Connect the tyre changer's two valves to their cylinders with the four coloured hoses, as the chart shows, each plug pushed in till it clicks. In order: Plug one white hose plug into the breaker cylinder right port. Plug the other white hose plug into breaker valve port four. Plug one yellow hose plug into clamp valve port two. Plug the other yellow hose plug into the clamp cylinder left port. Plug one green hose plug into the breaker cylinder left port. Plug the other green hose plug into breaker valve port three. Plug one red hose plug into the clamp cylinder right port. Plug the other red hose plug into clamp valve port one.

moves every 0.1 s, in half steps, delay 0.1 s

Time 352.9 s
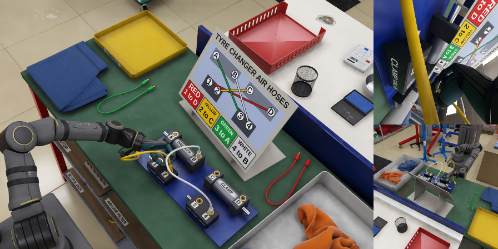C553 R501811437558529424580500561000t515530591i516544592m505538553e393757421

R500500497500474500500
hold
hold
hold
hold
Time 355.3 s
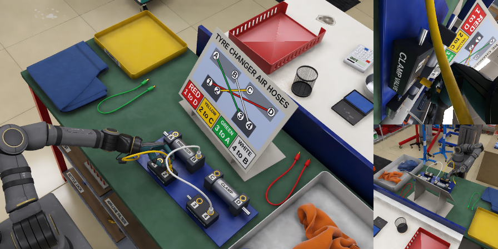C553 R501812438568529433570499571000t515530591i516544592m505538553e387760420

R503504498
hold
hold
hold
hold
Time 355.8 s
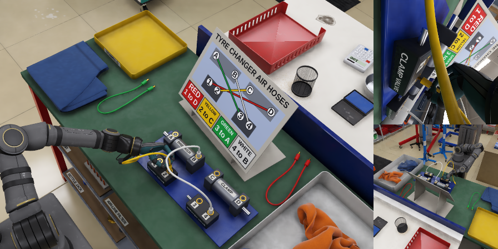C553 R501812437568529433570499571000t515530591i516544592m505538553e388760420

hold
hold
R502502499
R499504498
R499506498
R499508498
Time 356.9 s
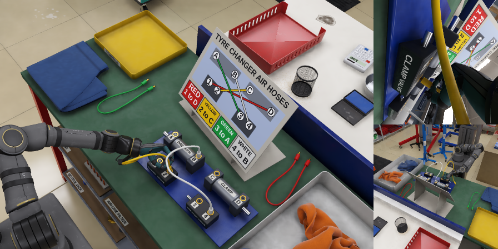C553 R500813437568528433570499571000t515530591i516544592m505538553e387761420

R503512500
R502514499
R502514499
hold
hold
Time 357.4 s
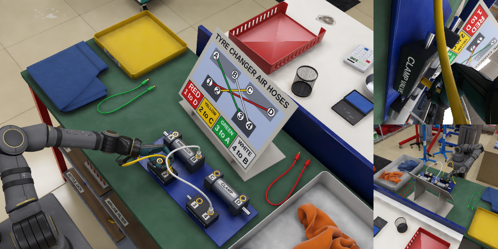C553 R500815437568529433570499571000t515530591i516544592m505538553e387762421

hold
hold
hold
hold
hold
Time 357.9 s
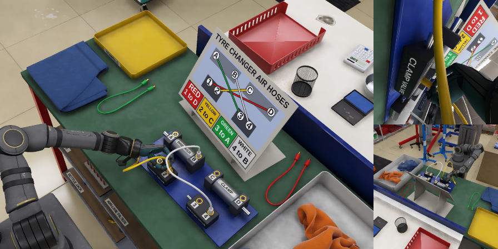C553 R500815437568529433570499571000t515530591i516544592m505538553e387762421

hold
hold
R502502499
R503498500
R501496502
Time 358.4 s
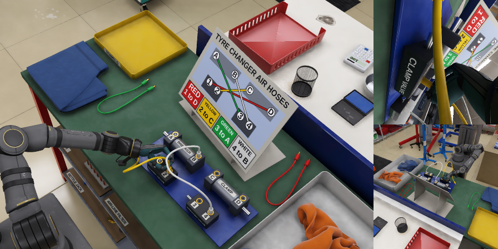C553 R500815437568529433570499571000t515530591i516544592m505538553e387762421

R501494502
R501492502
R503490500
R502492499t500505497i500494496
Rt500506497
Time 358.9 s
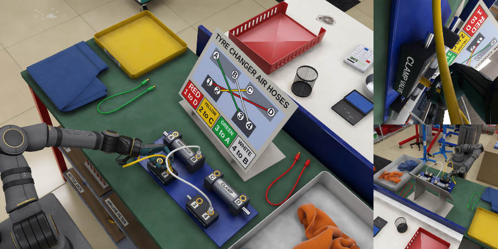C553 R500814437568529433570500571000t515530591i516544592m505538553e387761421

Rt500507497i501493496
Ri502493495
hold
Rt500508496
hold
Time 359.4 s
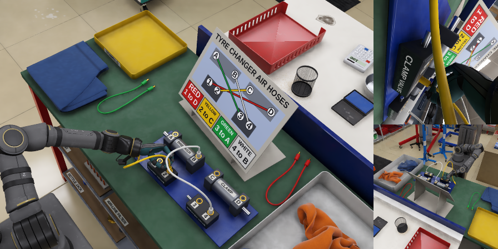C553 R500813437568528433570499571000t517530591i520544593m505538553e387761420

Ri497493495
R500498500
hold
hold
hold
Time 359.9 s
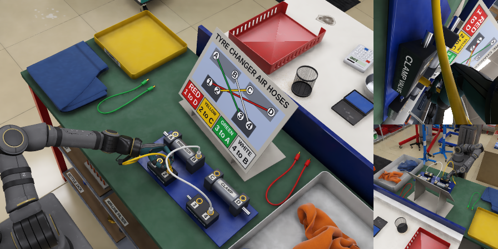C553 R500814437568528433570499571000t515530591i516544593m505538553e387761420

R502500499
R502504499t500507496
Rt500503497i501497497m500499502
Rt499496500i499506499m500500505
Rt499491500i498513499m500499508
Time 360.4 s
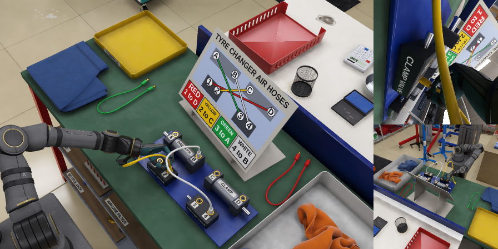C553 R501814437568528433570499571000t515530591i516544592m505538553e387762421

Rt499490501i498513500m500499507
Rt500493500
Rt500498499m500500502
hold
R500500500
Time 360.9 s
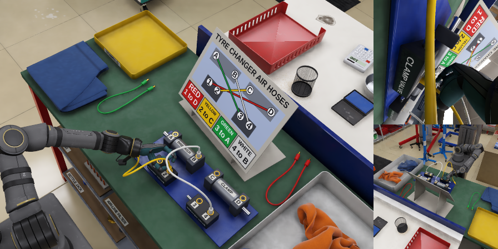C553 R500814438568529433570499571014t514520591i514558592m505536562e387762421

R492496506
R481490515
R470484529501502502500
R458476541502506503500
R456470550504512505500
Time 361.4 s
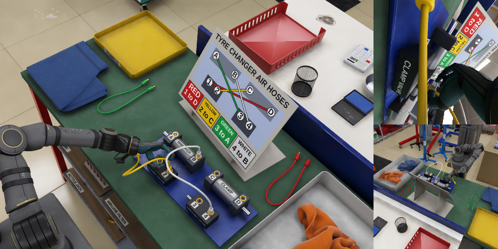C553 R498813439568529433570499571014t514521590i514558592m505536562e386760420

R454464554504516505500
R455462556505520506500
R453462557505520506500
R452466558508520507500e527484502
R449468561509518508500
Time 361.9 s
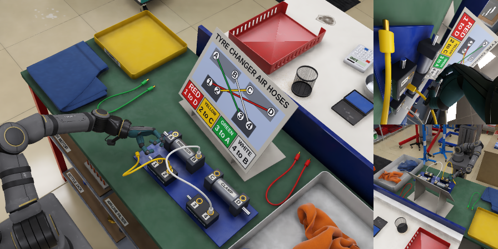C553 R489807450561533427577500564014t514521590i514558592m505536562e390754418

R447470559512518509500
R449472558513516510500
R448476557513516510500
R448478554513514510500
R453482547512512509500e507524515
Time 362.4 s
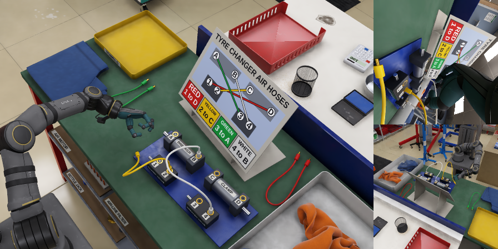C553 R478802461550541424584500555014t514521590i514558592m505536562e394753419

R462486535509510505500
R476492521
R487496510502504503500
hold
hold
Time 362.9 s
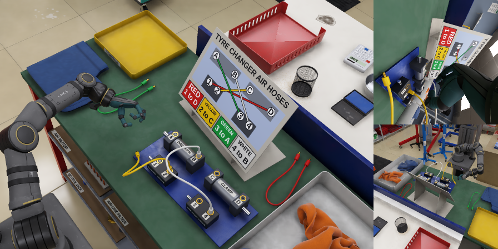C553 R471799468543547423587500549014t514521590i514558592m505536562e395757421

hold
hold
R502502493507502499500i500499499
R503508488514506499500t500503500i500496499m500500499
R504514476526510500500t500500501i500499500m500501500
R507522467534514501500t500503500i500498500m500500499
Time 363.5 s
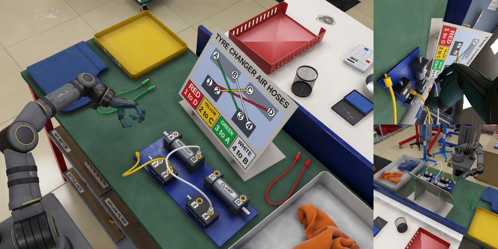C553 R471800467542551424588498548012t514522590i514556591m505536562e394756421

R509526463541516501500t500501500m500500501
R507528461544516501500
R507530464542516502500t500503499i501496499m500500499
R507532467542516508500t500500499i500499500m499500500
R505534468541516513500t500500501i500501501m500500501
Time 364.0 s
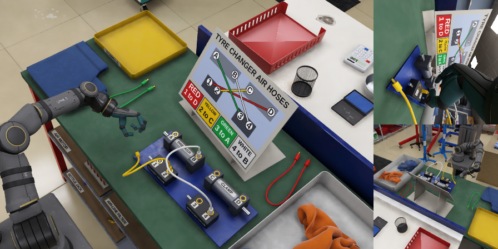C553 R471806461534569437592488537008t515524590i515554591m505537562e391752417

R506534469540514519500t500499501m500500501
R506536469539512523500
R508538471538510526500e520454471
R506540472538510526500
R506542475538510526500
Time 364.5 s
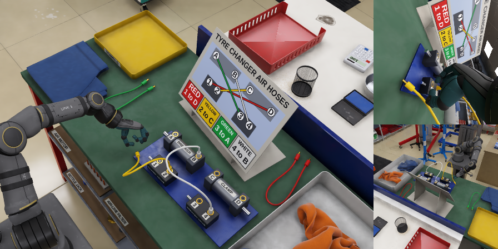C553 R472814456519587455596492525010t514524591i515555592m505536563e391745412

R505536481533508522500
R505530483528508519500
hold
hold
hold
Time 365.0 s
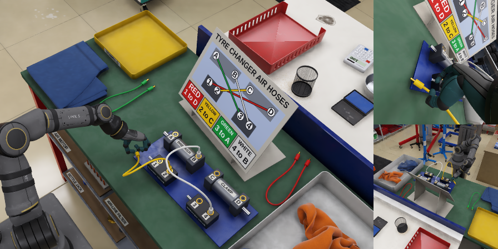C553 R472820453505596472598500520010t514524591i515555592m505536563e395739408

hold
R502500499
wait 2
R502502499503498500500
R503504498504496502500
R503506498507494502500
R502510496510492503500
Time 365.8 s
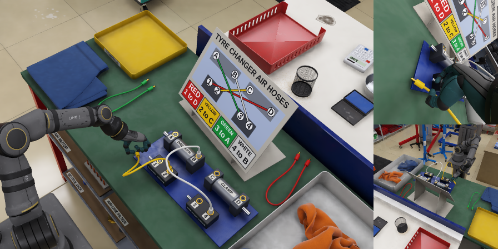C553 R472821453505596474598501520010t514524591i515555592m505536563e396738408

R502512496512490503500
R502514493512490503500
R502516493512490503500
R502516493511492504500
R503516495508494504500
